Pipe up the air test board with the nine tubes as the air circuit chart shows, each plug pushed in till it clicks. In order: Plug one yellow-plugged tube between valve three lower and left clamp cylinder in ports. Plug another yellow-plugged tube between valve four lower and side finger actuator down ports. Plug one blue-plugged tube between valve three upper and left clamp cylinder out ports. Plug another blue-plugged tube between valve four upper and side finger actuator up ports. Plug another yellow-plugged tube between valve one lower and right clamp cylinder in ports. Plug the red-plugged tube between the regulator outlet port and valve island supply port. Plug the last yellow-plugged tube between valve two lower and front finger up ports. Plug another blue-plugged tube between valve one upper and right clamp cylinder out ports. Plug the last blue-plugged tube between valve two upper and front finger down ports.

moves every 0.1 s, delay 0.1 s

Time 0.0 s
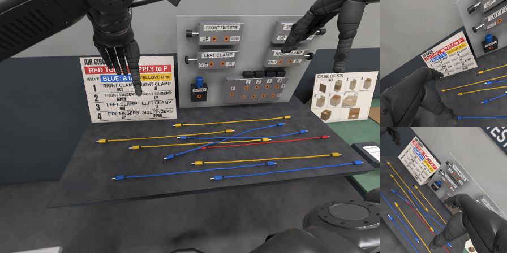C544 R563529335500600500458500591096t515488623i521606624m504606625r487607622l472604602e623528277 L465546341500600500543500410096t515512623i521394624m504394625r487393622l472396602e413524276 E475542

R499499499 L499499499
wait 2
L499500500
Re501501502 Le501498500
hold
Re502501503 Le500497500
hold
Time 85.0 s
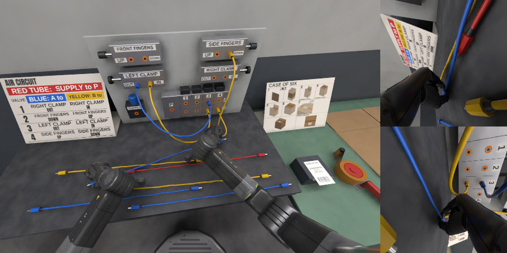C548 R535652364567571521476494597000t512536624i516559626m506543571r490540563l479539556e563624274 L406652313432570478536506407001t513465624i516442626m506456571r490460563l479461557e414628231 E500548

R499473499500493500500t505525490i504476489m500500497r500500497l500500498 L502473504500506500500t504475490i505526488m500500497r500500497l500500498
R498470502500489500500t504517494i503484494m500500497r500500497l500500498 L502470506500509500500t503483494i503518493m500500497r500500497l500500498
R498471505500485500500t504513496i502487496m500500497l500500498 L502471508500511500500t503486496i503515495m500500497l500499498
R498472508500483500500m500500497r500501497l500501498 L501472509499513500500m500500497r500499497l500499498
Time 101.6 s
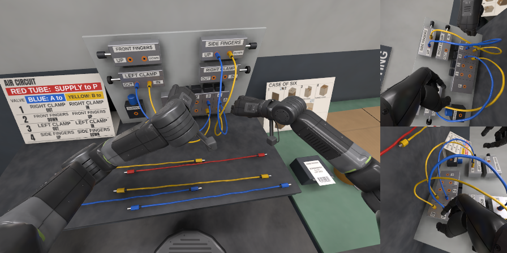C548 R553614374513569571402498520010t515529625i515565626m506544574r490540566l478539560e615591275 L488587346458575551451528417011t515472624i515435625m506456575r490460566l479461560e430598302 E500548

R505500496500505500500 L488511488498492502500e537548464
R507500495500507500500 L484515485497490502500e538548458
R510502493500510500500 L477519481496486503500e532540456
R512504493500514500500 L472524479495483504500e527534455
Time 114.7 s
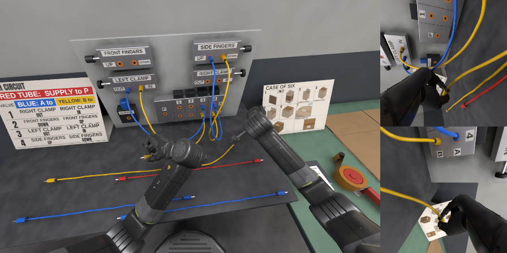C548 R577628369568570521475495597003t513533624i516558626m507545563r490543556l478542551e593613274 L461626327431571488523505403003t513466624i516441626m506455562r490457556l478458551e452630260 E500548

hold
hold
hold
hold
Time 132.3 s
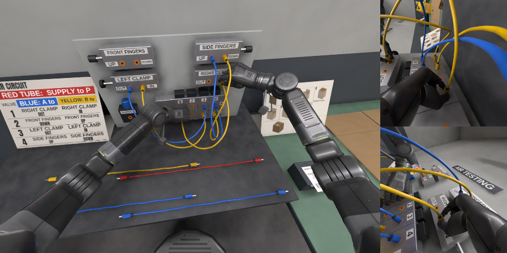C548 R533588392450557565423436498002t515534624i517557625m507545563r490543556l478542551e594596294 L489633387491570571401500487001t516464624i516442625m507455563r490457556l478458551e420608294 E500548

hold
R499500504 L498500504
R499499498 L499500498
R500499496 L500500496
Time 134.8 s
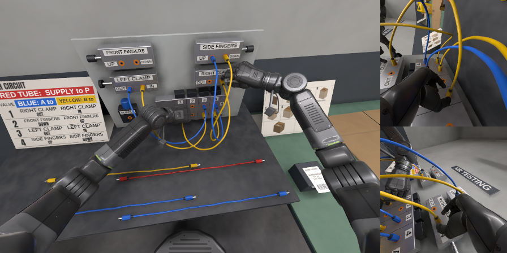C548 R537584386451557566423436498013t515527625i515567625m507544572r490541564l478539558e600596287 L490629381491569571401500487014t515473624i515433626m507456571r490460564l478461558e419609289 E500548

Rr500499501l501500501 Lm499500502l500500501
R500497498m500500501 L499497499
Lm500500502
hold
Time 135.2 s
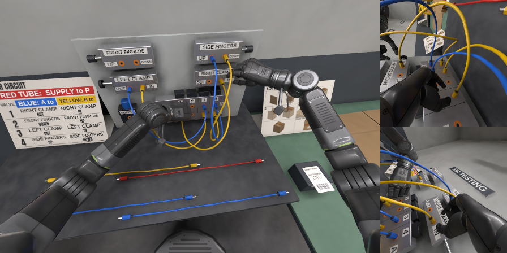C548 R540581384451557566423436498013t515527625i515567625m506543574r490540566l479539559e603594286 L490624378490569571401500486013t515473624i515433626m506457573r490460566l478461560e417608289 E500548

hold
hold
L499499498
R499498498 L499499498
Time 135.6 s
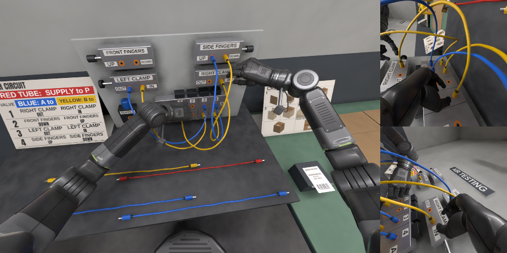C548 R540581384451557566423436498013t515527625i515567625m506543574r490540566l479539560e603594286 L490624378491569571401500487013t515473624i515433626m506457574r490460566l478461560e417608289 E500548

hold
hold
hold
R504502491498507497500t500502500 L500489483501493500500t500498499i500504499e505510491
R509504483496513495500t501508498i501494499m500500499r500500499l500500499 L499480467501486499500t501493499i501508498m500500498r500500498l501500498
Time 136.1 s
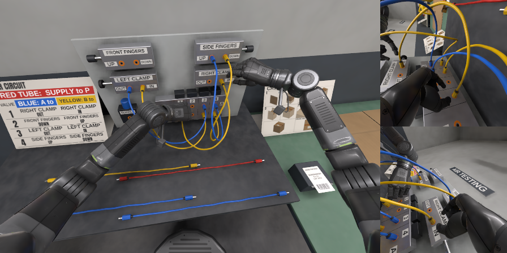C548 R540581383451557566423436498013t515527625i515567625m506543574r490540566l479539560e603594286 L490624378491569571401500487013t515473624i515433626m506457574r490460566l478461560e417608289 E500548

R511506477496516494500t500503500i500499500m500501500r500501500l500499500 L498476458501481499500t500498500i500503500m500499500r501500500l501500500
R510507477496516493500t501508498i501493498m500500499r500500499l500500499 L496478460501481499500t500495499i500505499m500500499r500500499l500500499
R509509478495517493500t499496501i499502501m500500501r500500501l500500501e528478478 L494481463501480499500t499503501i499496501m500500501r500500501l500500501
R509510480495516494500e521483481 L491483465501480499500
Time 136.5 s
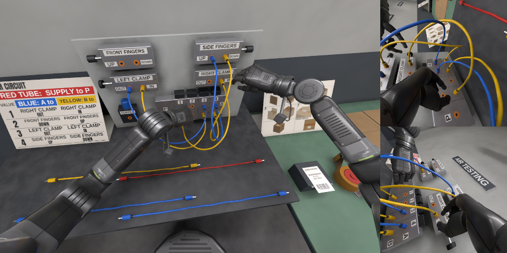C548 R545584377470564570420443518007t515532624i516564625m506544574r490540566l479539559e615590276 L489616364476569569406502465007t515469624i515438625m506456573r491460565l479461559e421615283 E500548

R509512480495516494500t499495501i499503501 L489486466501481499500
R509513480495517493500t500498500 L487489467501481499500
R509513480495517493500 L485492469500481499500
R509514481495517493500 L484494470500481499500
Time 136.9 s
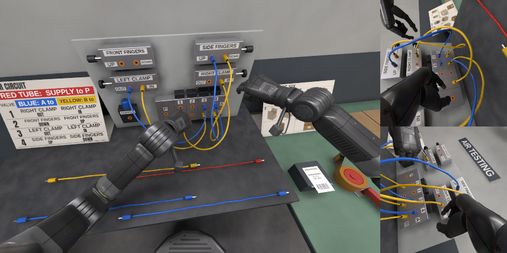C548 R550590368493571570422453540010t515529624i515565625m506543574r490540566l479539560e621587269 L484611350460568561419504442011t515471625i515435625m506456574r490460566l479461560e426620278 E500548

R510517481495517493500 L482497472501481499500
R511519481496517493500 L480500473501481499500
R511520482495517493500 L478503475501481499500
R510521482495517493500 L476506477500481499500
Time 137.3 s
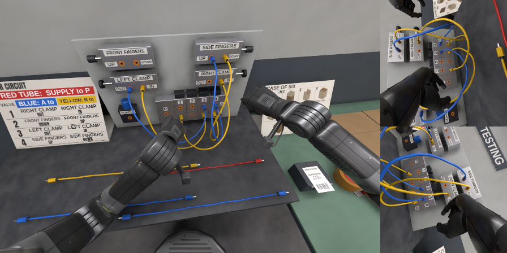C548 R555597361515575564430463561011t515529624i515565625m506543574r490540566l479539560e619593265 L476610339447568550436506423011t515471625i515435625m506456574r490460566l479461560e430624273 E500548

R509523482495517493500 L474509479500480500500
R509525481495517492500 L472511480501481500500
R510527482495517492500 L469515481501481499500
R510528482495517493500 L467517483501481499500e498511470
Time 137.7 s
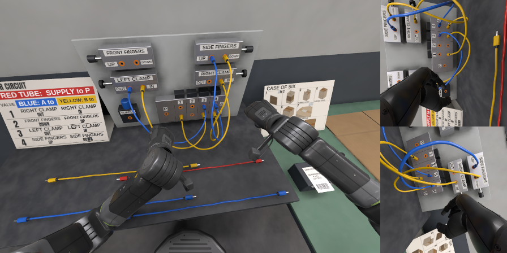C548 R561606353537577553444473578011t515529624i515565625m506543574r490540566l479539560e615599263 L466613329436569535459508409011t515471625i515435625m506456574r490460566l479461560e430627266 E500548

R510530482494517493500 L465520485500481499500e504513461
R510531482494517492500 L464522486500481500500e504511459
R511532483495517492500 L462524488501481500500e497506463
R511533483495516493500 L461526490501482499500e498505464
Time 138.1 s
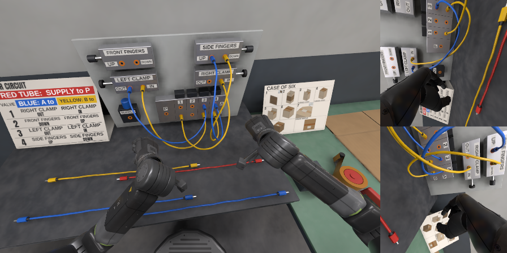C548 R566618345555575536462484591011t515529624i515565625m506543574r490540566l479539560e610607262 L452621322431570518484509402011t515471625i515435625m506456574r490460566l479461560e429631252 E500548

R510534483495516493500 L459529492501482499500e496503466
R509532485495515493500 L461529492501484499500e493501473
R506520491497510495500 L475519495501490500500e492499486
L489508498500496500500
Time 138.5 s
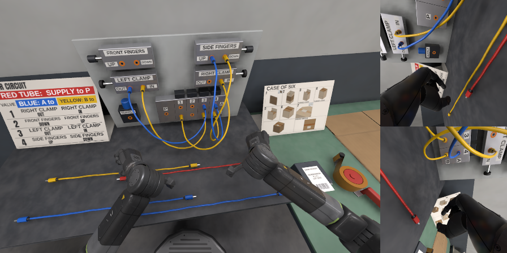C548 R571632337568571518482493598011t515529624i515565625m506543574r490540566l479539560e604613259 L436632318429571501509510401011t515471625i515435625m506456574r490460566l479461560e427632239 E500548

R500500500
hold
hold
L500499501
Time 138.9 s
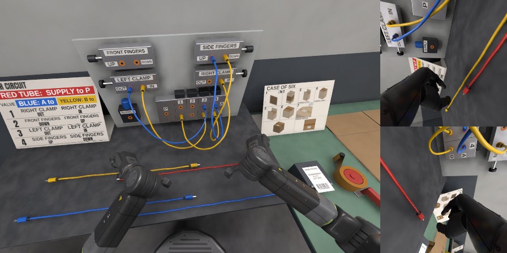C548 R572634336570570514486494599011t515529624i515565625m506543574r490540566l479539560e604614259 L433634317429571498513511401011t515471625i515435625m506456574r490460566l479461560e426632238 E500548

hold
R499500502
hold
R500500502
R500500501
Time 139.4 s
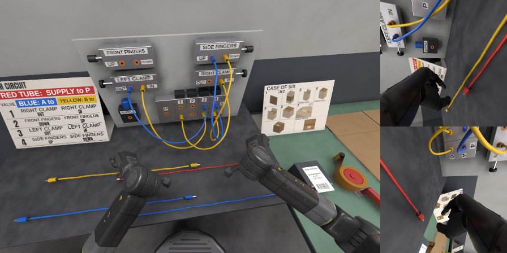C548 R572634337570570514486494599011t515529624i515565625m506543574r490540566l479539560e603614259 L434634318429571499513511401011t515471625i515435625m506456574r490460566l479461560e426632238 E500548

hold
hold
R500512500 L500512500499499500500
R500524500 L500523501498499500500
R500528500499500501500e500503493 L500528501497499500500
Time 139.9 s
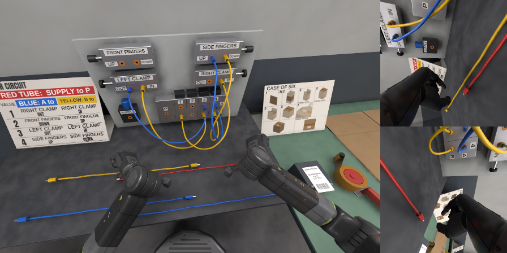C548 R572636337570570514486494599011t515529624i515565625m506543574r490540566l479539560e603614259 L434636317429571498513510401011t515471625i515435625m506456574r490460566l479461560e426632237 E500548

R500524501e500502495 L500525501497500500500
R500522501e499502495 L500522501498500500500
R500520500e498503495 L499520501
R499516500e498502496 L499516501
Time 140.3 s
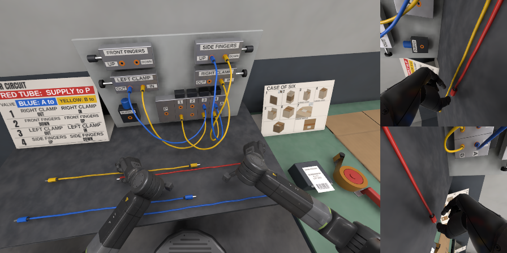C548 R572647337569571513486495599011t515529624i515565625m506543574r490540566l479539560e603615256 L434646318429570495514506401011t515471625i515435625m506456574r490460566l479461560e426632235 E500548

R499512500 L499512500499500499500
R499506500 L500506500
R500503500
L500501500500500500500t502501500
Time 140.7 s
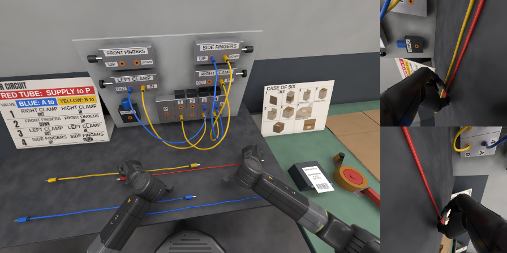C548 R572652337569571514486495599010t514529624i515565625m506543574r490540566l479539560e602616255 L434652318429571494514506401010t513471624i515435625m506456574r490460566l479461560e426632234 E500548

Lt503501500
Rt503499501
Rt502504500i500496500 Lt503495500i501505500
Lt503496500
Rt502505500i500496500 Lt502496500i500505500
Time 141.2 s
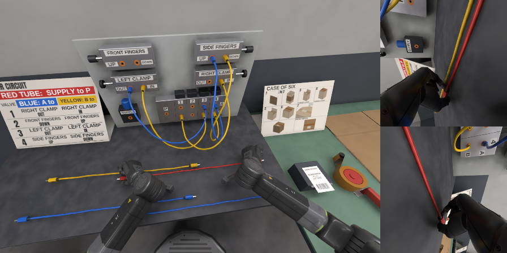C548 R572652337569571514486495599008t513530624i515564625m506543574r490540566l479539560e602616255 L434652318429570494514506401009t513470624i515437626m506457574r490460566l479461560e427632234 E500548

Ri500495500 Lt502495500i500506500
Rt502504500 L499501501i501506500
Rt502504500i501494500 Lt502498500
Rt502504499i501494498 Lt503491497i502511496m500500499r500500499l500500499
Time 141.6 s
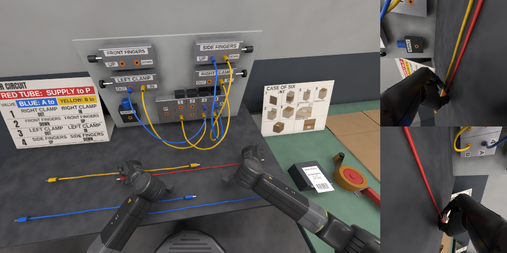C548 R572652337569571514486495599004t513533624i515561626m506543574r490540566l479539560e602616255 L434652318429570494514506401004t513468625i516441626m506457574r490460566l479461560e426632234 E500548

Rt503514495i502485494m500500497r500500497l500500498 Lt504481493i504520491m500500497r500500497l500500497
Rt504524491i504476489 Lt504473489i505526487l501500497
Rt505526489i505475488m500500497r500500497l501500497 Lm500500497r500500497
R497495501500499500500i504475488m500500497r500500497l501501497 L500496500499501500500i504526488m500500497r500500497l501499498
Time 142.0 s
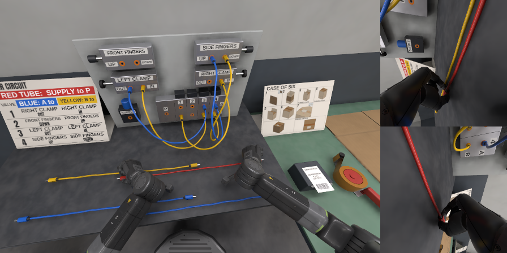C548 R573651337570570514486494599001t513535624i518558625m506543572r490540564l479539558e602616255 L434651318429570494514506401001t514466624i517442626m506456571r490460563l479461557e426632234 E500548

R494486501499496501500i502475488m500500497r500500497 L499484502500504500500m500500497l500500498
R492474504500493500500t506521492i503478490m500500497r500500497l501500498 L497474505500508500500t505477491i505523490m500500497r500500497l500500498
R490471506500489500500t505514496i501485495m500500497r500500497l500500498 L495472507500512499500t504485495i503515494m500500497r500500497l500500498
R487473508500486500500t505511497i502489496m500500497l500500498 L493474509500515500500t503489497i502512496m500500497l500499498
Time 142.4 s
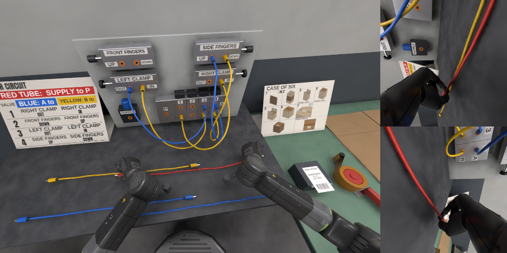C548 R570645338568571519479494598001t513535624i516558625m506544569r490540561l479540555e603615256 L433645319429570500506506400002t513466624i516442625m506456568r490460560l479461555e424632234 E500548

R486474509500483500500m500500497r500501497l500500498 L491476510500517500500m500500497r500499497l500499498
R485477510500482500500t502512496m500500497l500501498 L490477511500518500500m500500497l500499498
R484479510500481500500t501514496i502488496m500500497l500501498 L491479511500519500500t503486496i502514495
R483481510500481500500t501512496i502489496r499501498 L492480511500520500500t503483495i503516494m500499498r499499499l500499499e462483503
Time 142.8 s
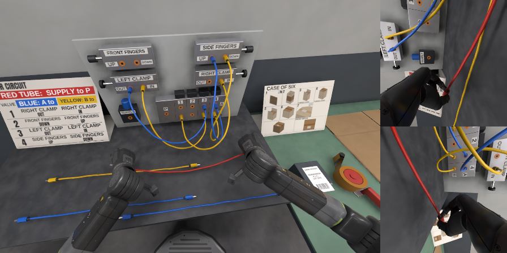C548 R564635342562571534457494590002t515534624i516559625m506544565r491541558l479540553e608610259 L430635324431570517482506402003t514467624i516442626m506456565r490459557l478459552e414629236 E500548

R482482510500481500500m500501498l500501499 L493482511500520500500t503481493i503519492l500499499e461480503
R480484508500481500500t502515495i502486495r499501499l500501499 L494483512500519499500t503478492i504521491r499498499e463478503
R479484505500481501500t502513496i502487496r500502499 L496485512500518499500t504476490i505524489e465478502
R479485498500481502500t501512496i501488496 L497486512501518499500t504474489i505526488
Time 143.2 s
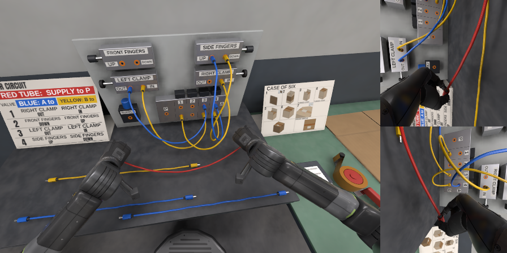C548 R556628346551570550434495575002t514534624i516559625m506545563r490542556l478542551e612605262 L428628329438570535456506410002t514466624i516442626m506455563r490458556l478458551e399621237 E500548

R479486490500481502500t501513496i502487496 L498486511501517499500
R478486480500482503500t501516495i502484494 L499486510501515498500t504478491i505523489
R477486471500483505500t501513496i502487495 L499486510501513497500t503481493i503520491m500500499
R475487465500483506500t501511497i502488496 L500487511501512496500t503483494i503518493
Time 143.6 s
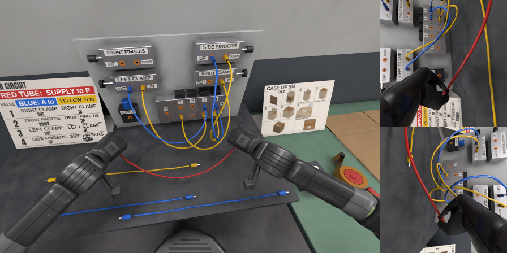C548 R547622341534572561417492556002t514535624i516559626m506545563r490543556l478542551e617599262 L428622334449571549437508423002t514466624i516442625m506455563r490457556l478458551e387611238 E500548

R471488461500483506500t502514495i503485494 L501488512501512496500t502488497i502512496
R467490463500483507500t502517494i503483493 L501489513502512495500
R463492468500483507500t503520493i504481492e501499499 L501491514502513495500
R459494478500483507500t503522491i503478491e495504508 L501494515502514494500t503486495i503514495
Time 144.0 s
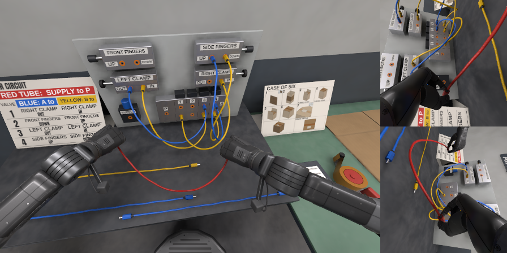C548 R533618327512574567407484534002t514534624i516558625m506545563r490543556l478542551e621595257 L429618339462572558425513435003t513467624i516442626m507455562r490457556l478458551e379603240 E500548

R456496489501484507500t503520493i502481493 L501497516502514494500t503483494i503516494
R454500500500484507500t504521492i498479491 L501500517502514494500t503481493i503519492
R453502511500485506500t507512496i494486494 L501503516501514494500t503479492i503522491
R455504521500488505500t509511497i499487495 L501506515501514495500t504476491i504524489
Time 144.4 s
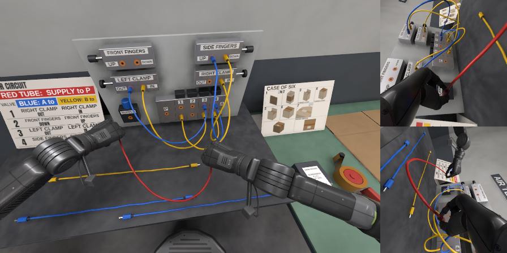C548 R514617323490573567404475513000t510536623i519558626m506545563r490543556l478542551e616599263 L430617346480573565415521451002t513466624i516442626m507455562r490457556l478458551e372593242 E500548

R456507529500490505500t509514496i500484494 L501507514502513495500t505474489i505526488
R459509534500491504500t507519494i502483493 L501509512502512495500
R462510538500493503500t504522492i503480492 L501510511501510496500
R465510542500494503500t503524490i504478490 L501511510501509497500t505478491i504523490
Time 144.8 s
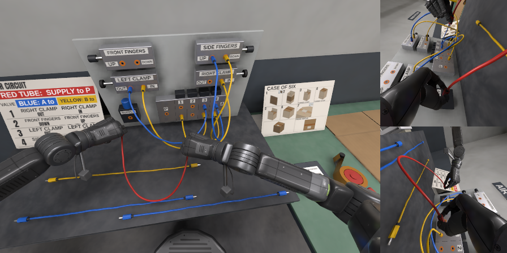C548 R496620334476572565405470499002t515534624i516558626m506545563r490543556l478542551e604604276 L431621351497572569410527467002t513465624i516442626m507455562r490457556l478458551e368582247 E500548

R468511543500495502500t504526489i505475489 L502511509501508497500t504485495i502515494r500499499
R470511545501496502500t504526489i505475488 L501511509501507497500t503489497i502512496e505509508
R473510543501497502500 L502510509501507497500e508517507
R477508541500498501500 L502508511501506497500e510520507
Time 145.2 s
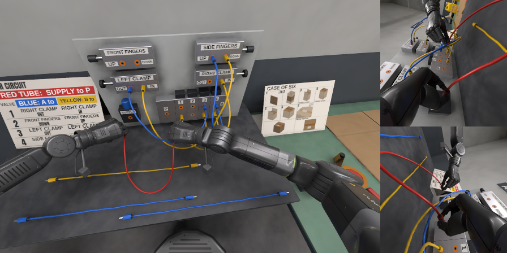C548 R482625352470571564406467492002t515535624i516558625m506545563r490543556l478542551e592601290 L431626355507572569408531477003t513467624i516442626m507455562r490457555l478458551e369581251 E500548

R482506537500499501500 L502506513501505498500t503487496
R487504534500499501500 L500504516501504499500
R492503529 L499502518
R495500527t503524490i504478490 L499499520
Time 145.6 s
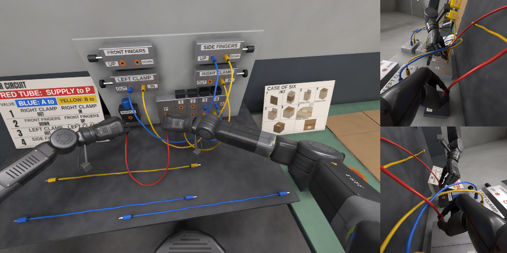C548 R475628367468571563406466490002t515534624i516558625m506545563r490543556l478542551e581592302 L432628361514570570407534484003t513467624i516442626m507455562r490457555l478458551e373589254 E500548

R497500523t503522491i504480491e485472518 L498499521500500500500
R499498518t502514495i502487495e488478513 L498499517
R501498510t502511497i499489496
Rt504510497i497488495 L501498501
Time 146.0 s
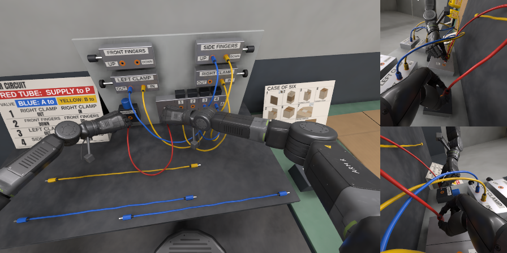C548 R473628375468571563406466490001t513535624i519558626m506545563r490543556l478542551e576582309 L430629369514571569408535484003t514467624i516442626m507455562r490457555l478458551e378593260 E500548

Ri500488496
hold
L501498499
hold
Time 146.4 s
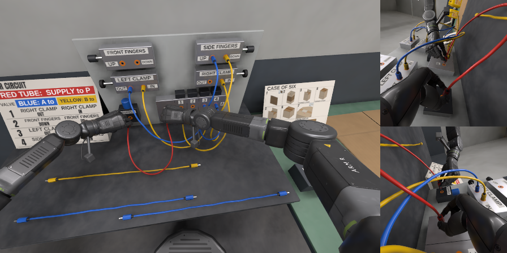C548 R473628376468571563406466490003t514534624i516558625m506545563r490543556l478542551e575581309 L431629369514570570408534484003t514467624i516442626m507455562r490457555l478458551e378593261 E500548

R501499498 L501498500
R502499497 L502498500
hold
hold
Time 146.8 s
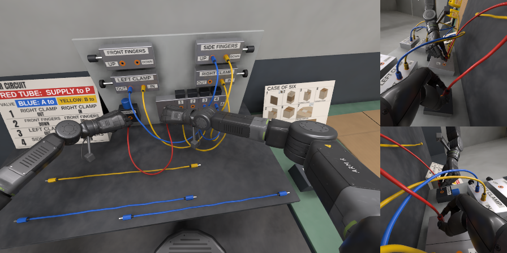C548 R473628375468571563406466490003t514534624i516558626m506545563r490543556l478542551e576581309 L431628369514570570408534484003t514467624i516442626m507455562r490457555l478458551e378593261 E500548

hold
hold
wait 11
Rt501513496i501489496
hold
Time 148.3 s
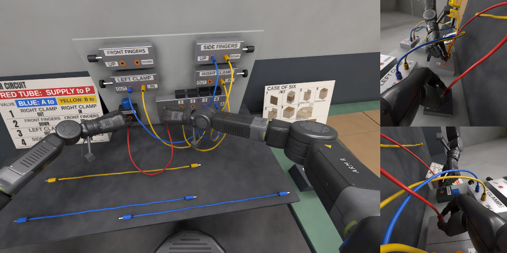C548 R473628375468571563406466490003t515534624i516558626m506545563r490543556l478542551e576581309 L431628369514570570408535484003t514467624i516442626m507455562r490457555l478458551e378593261 E500548

hold
hold
hold
hold
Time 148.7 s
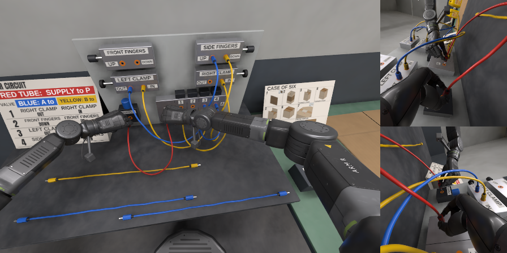C548 R473628375468571563406466490003t513534624i516559625m506545563r490543556l478542551e576581309 L431628369514570570408535484003t514467624i516442626m507455562r490457555l478458551e378593261 E500548

hold
hold
hold
hold
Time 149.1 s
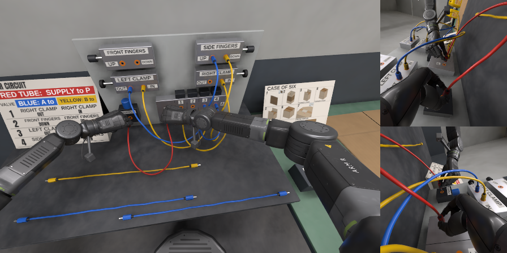C548 R473628375468571563406466490003t513534624i516559625m506545563r490543556l478542551e576581309 L431628369514570570408535484003t514467624i516442626m507455562r490457555l478458551e378593261 E500548

hold
hold
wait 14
Lt501487496
hold
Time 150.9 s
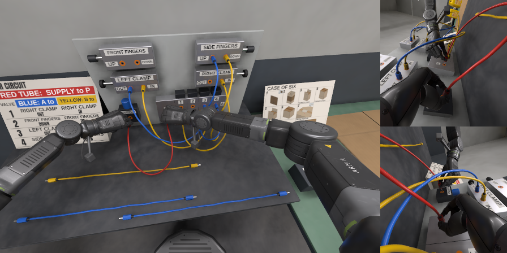C548 R473628375468571563406466490003t513534624i516559625m506545563r490543556l478542551e576581309 L431628369514570570408535484003t514467624i516442626m507455562r490457555l478458551e378593261 E500548

hold
hold
hold
hold
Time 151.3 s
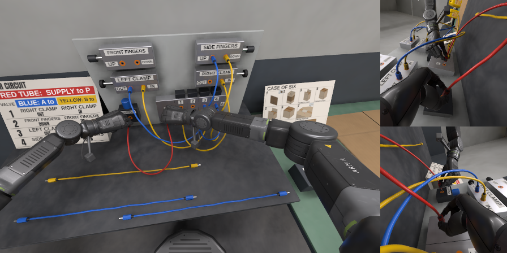C548 R473628375468571563406466490003t513534624i516559625m506545563r490543556l478542551e576581309 L431628369514570570408535484003t513467624i516442626m507455562r490457555l478458551e378593261 E500548

hold
Rt504512496
L501499500499500500500
R500499502500502500500 L501498503496501500500
R500499506500505500500e495508498 L502497506492501499500
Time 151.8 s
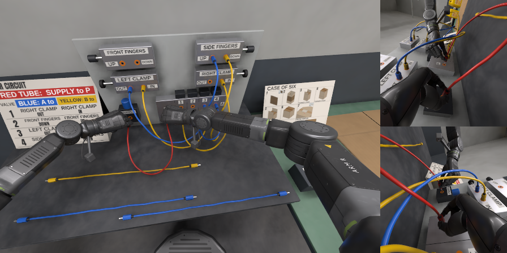C548 R473628375468571563406466490003t514534624i516558625m506545563r490543556l478542551e576581309 L431629369514571569408535484003t513467624i516442626m507455562r490457555l478458551e378593261 E500548

R500499507e494502501 L502497507
R500498507e495495503 L501498506
R500499506502501500500e495499502 L500499503499501500500
R500499504504501501500 L500498501500500500500
